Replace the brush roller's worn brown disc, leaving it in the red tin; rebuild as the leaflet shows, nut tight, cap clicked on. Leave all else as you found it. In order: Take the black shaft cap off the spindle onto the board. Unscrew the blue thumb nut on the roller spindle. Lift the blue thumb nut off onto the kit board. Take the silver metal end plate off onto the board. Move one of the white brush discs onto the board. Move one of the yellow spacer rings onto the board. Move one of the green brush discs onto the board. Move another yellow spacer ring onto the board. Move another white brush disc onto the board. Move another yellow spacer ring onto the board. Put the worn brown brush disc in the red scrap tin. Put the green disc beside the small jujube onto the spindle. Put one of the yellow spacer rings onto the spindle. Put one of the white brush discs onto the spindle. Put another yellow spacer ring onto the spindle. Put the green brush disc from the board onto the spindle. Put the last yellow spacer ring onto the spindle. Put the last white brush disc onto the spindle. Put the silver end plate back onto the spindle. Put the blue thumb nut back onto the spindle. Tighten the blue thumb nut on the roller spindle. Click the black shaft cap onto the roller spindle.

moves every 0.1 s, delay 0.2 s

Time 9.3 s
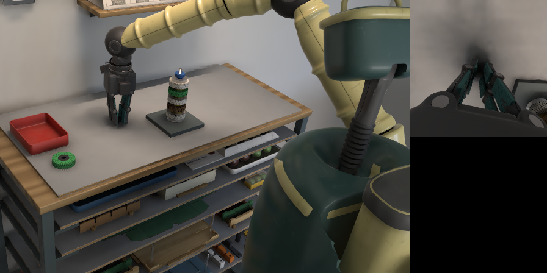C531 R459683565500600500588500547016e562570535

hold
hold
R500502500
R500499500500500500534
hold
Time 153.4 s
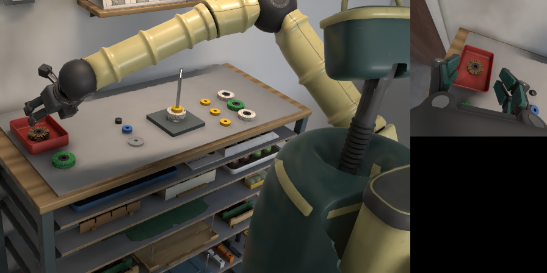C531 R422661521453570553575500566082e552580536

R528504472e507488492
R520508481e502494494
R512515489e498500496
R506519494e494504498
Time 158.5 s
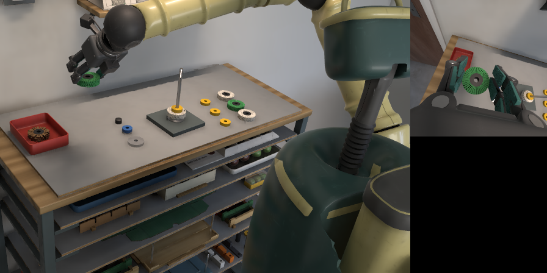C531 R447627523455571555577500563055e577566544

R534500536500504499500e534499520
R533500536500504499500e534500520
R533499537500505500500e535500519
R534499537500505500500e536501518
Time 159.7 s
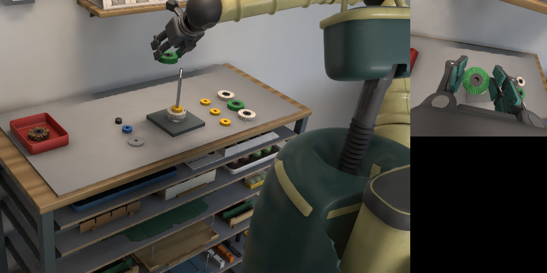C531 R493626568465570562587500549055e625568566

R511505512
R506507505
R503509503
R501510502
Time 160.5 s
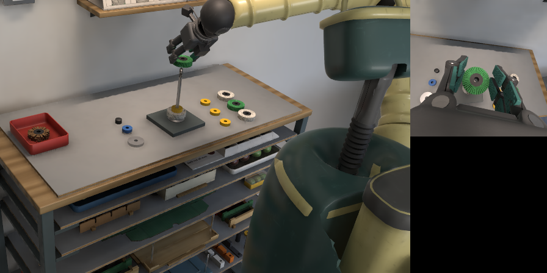C531 R501632576467571563589500546055e635571570

hold
R500500499
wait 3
R500502499
R500504499e498503503
R499505499
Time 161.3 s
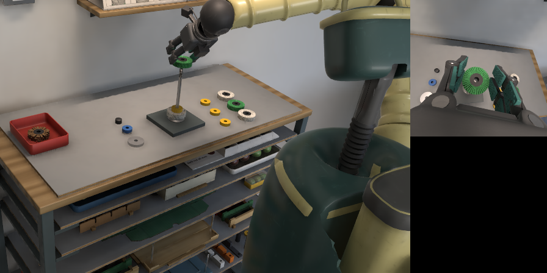C531 R501632576467571563589500547055e635571570

R499505500
R499506500
R500506500
R500505500
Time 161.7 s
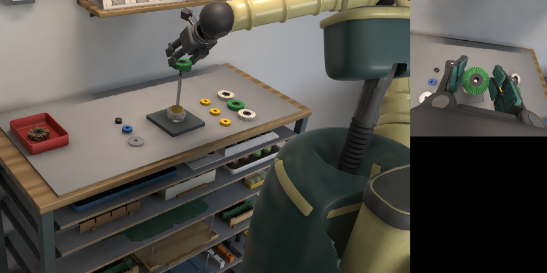C531 R501634576467571563589500547055e634572571

R500504500
R499503500
hold
hold
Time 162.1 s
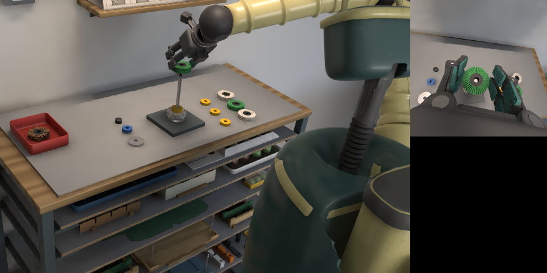C531 R501636576467571563589500546055e633572571

hold
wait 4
R500505500
R500510500
R500516500e496506505
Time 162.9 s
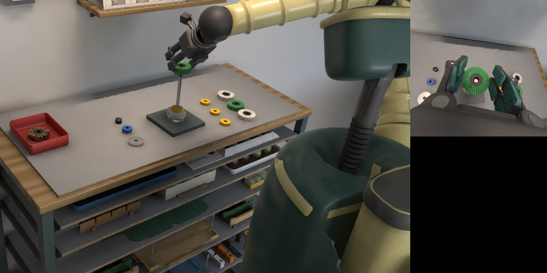C531 R501637576467571563589500547055e633572571

R500519499e494508506
R500520500e494507505
R500519500e494506505
R499520500e493506505
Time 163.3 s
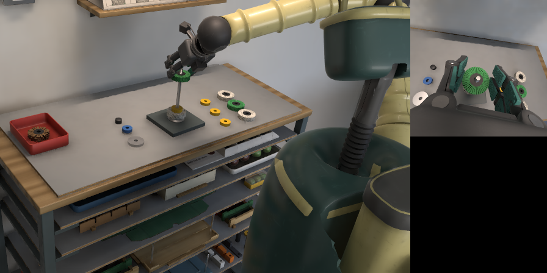C531 R501645576467570563589500547055e631575574

R499521500e493507505
R500520500e494507505
R500520500e494507505
R500521500e493507505
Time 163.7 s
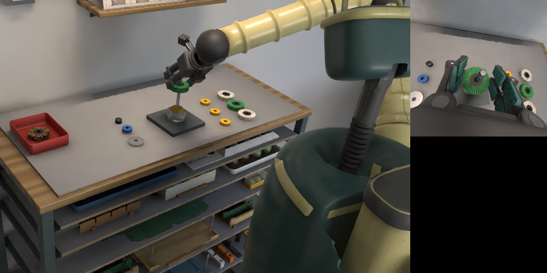C531 R501653576467571563589500546055e629577575

R500520500e493507505
R500517500e494507504
R500515500
R500512500
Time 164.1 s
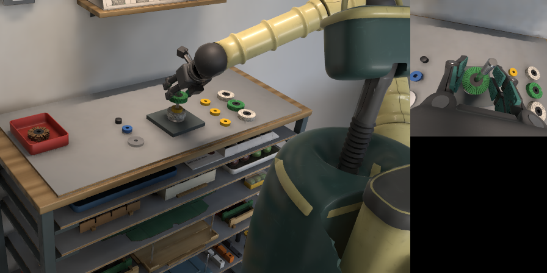C531 R501661576467571563589500546055e627580578

R499508499
R500506499
R500506500
hold
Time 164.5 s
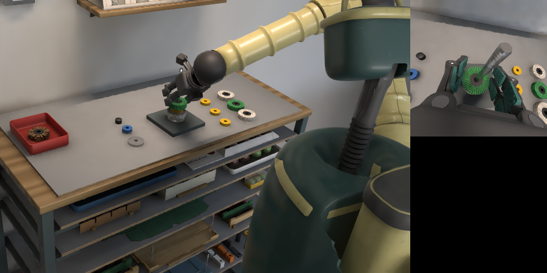C531 R501666576467571563589500546055e625582579

R500501500
hold
hold
R500500500500501500521
hold
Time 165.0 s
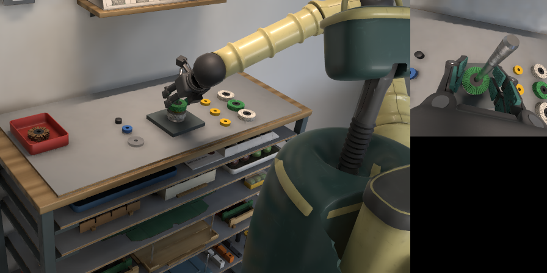C531 R501667576467571563589500547055e625583579

R500500499500500500500
hold
hold
hold
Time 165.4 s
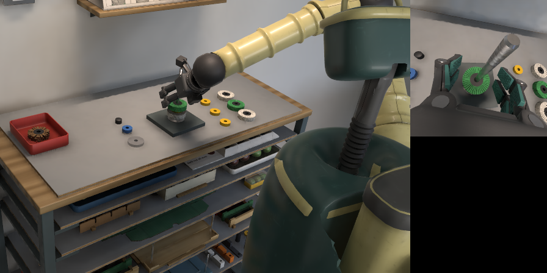C531 R501668576467571563589500546076e624582579

R502496497
R504492493
R507486488e506493496
R509482484e509491494
R510479482e510488491
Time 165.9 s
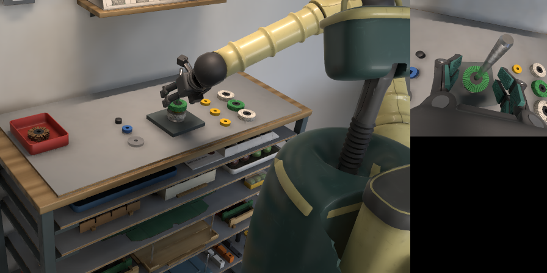C531 R502666575467571563589500546076e625581578

R511479481e510487490
R512480482e511488491
R512483486500500500476
R515489492
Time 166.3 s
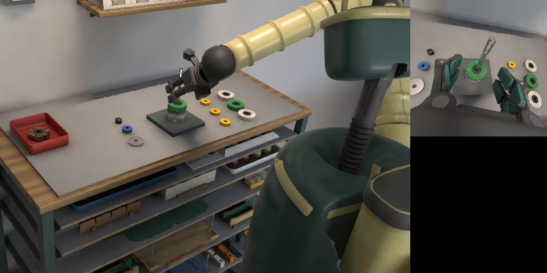C531 R506656566467570563589500546076e630575574

R519495499
R527503509e529506506
R533510518e537514511
R537516523e542518511
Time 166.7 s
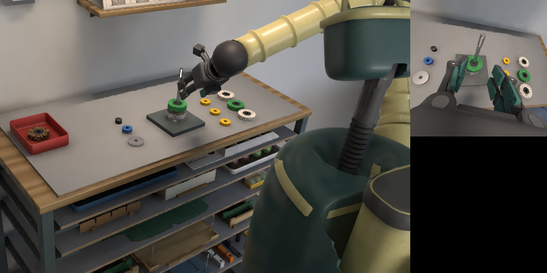C531 R512652563467570563589500546052e636573572

R537518524e543520510
R536517522e542520509
R534518521e539520508
R525519517e528519507
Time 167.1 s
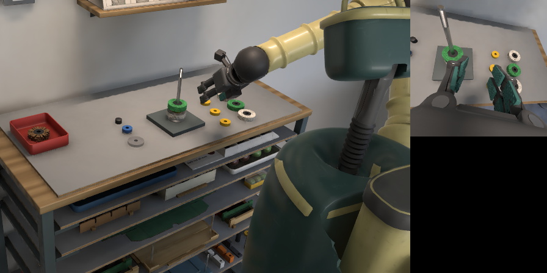C531 R528658571467570563589500546052e654581576

R515520514e516517507
R507523511e505514508
R502524508e497512509
R499521505e493509508
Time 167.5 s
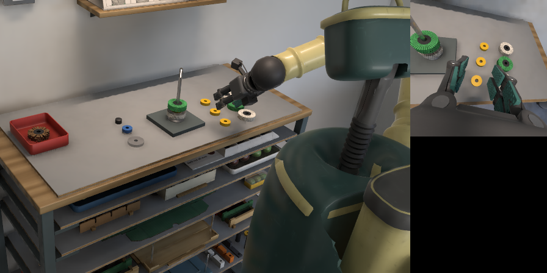C531 R540667579467570563589500546052e667589579

R497516503e492507506
R497512501e494506505
R499511501
R499510501
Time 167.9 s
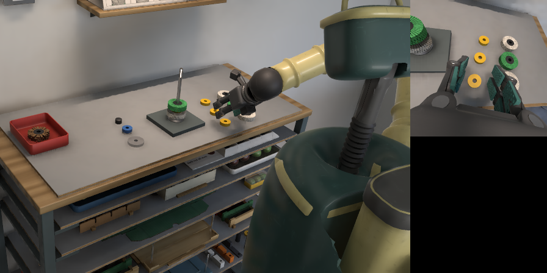C531 R540676582467570563589500546052e665594583

R499508500
R499504499
hold
hold
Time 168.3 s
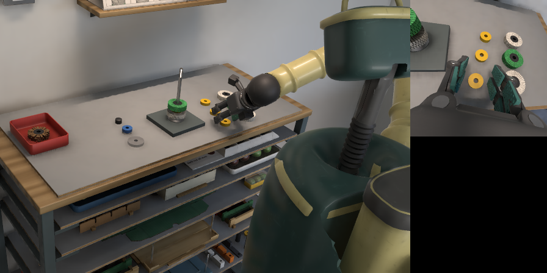C531 R539680582467570563589500546052e663595584

R500500500
hold
R500501501
R500501501500500500476
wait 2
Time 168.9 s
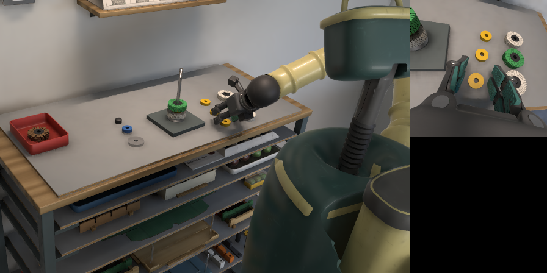C531 R539681583467570563589500546052e663596585

hold
hold
hold
hold
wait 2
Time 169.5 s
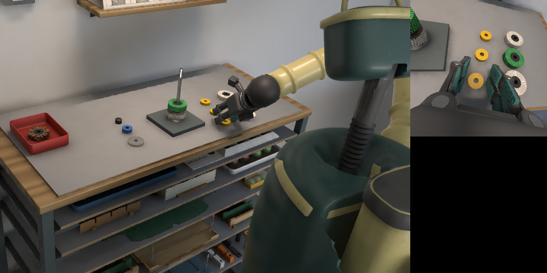C531 R539681582467570563589500546034e663596585

hold
R500494500500500500496
R500488500
R500482500
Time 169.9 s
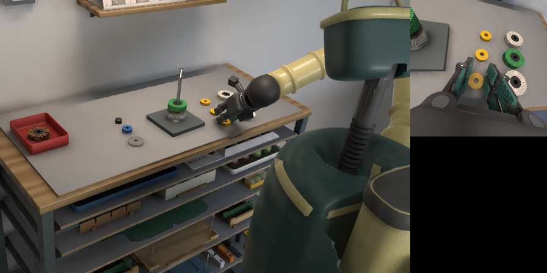C531 R540681582467571563589500546031e664596585

R500478500
R499474500e508490492
R499468500e509489490
R499460500e511486487
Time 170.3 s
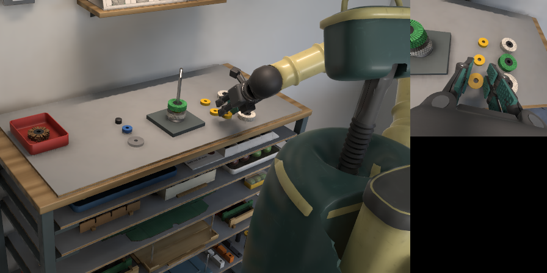C531 R539671583467570563589500546031e667591581

R499454500e513484485
R499451499e512484485
R499452499e510485485
R497454499e507486486
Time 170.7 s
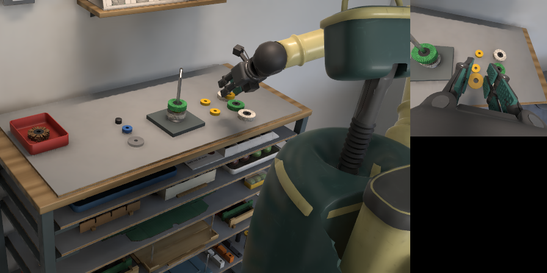C531 R539652583467571563589500546031e672585575

R495456498e502486487
R489463497e493485490
R481470496e483484493
R470480494e471484495
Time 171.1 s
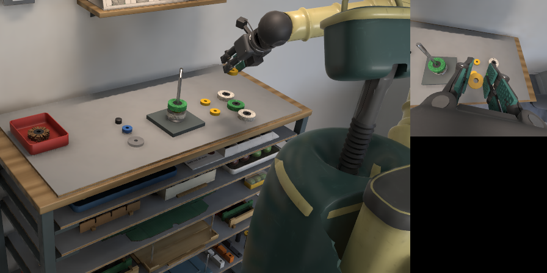C531 R538635582467571563589500546031e674581570

R462487492e461485497
R456494491e454486498
R453499490e451487498
R454502490e452490497
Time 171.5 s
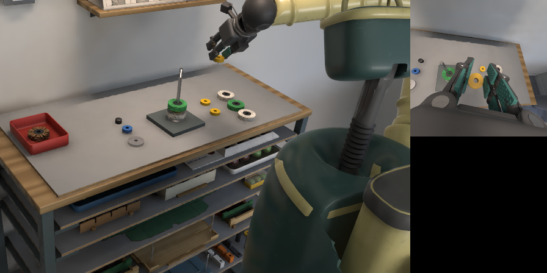C531 R522627579468571563589500546031e657572568

R459501491e457493496
R469502493e468496498
R480504496e479499499
R489506498e488501501
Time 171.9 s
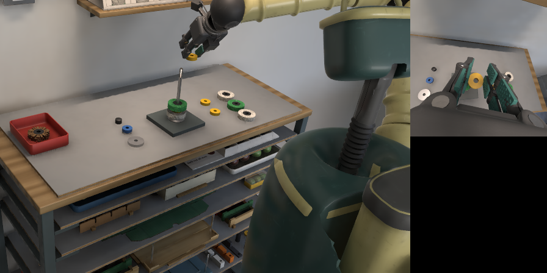C531 R504628576468571563589500546031e638568567

R494507499
R498508500
R500509500
hold
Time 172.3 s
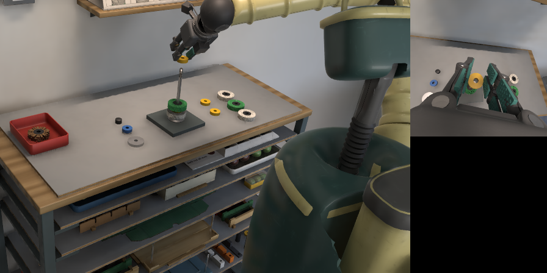C531 R501631576467570563589500546031e635569568

R500502499
hold
hold
R500502501
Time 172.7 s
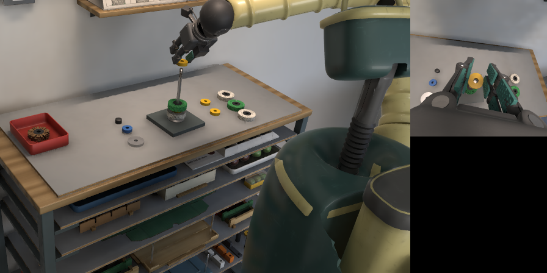C531 R501632576467570563589500546031e634569568

R501504501
R500505501
R500504501
R499504500
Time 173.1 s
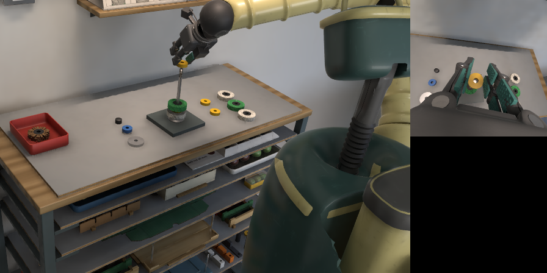C531 R501633576467570563589500546031e634569568

R499505499
R500505499
R500505500
R500503500
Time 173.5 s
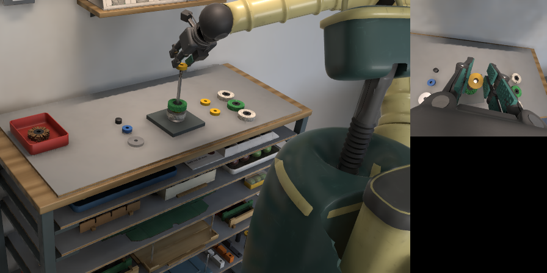C531 R501635576467570563589500546031e634570569

hold
hold
R500505499e498504503
R500511500e497506505
R500516500e496505505
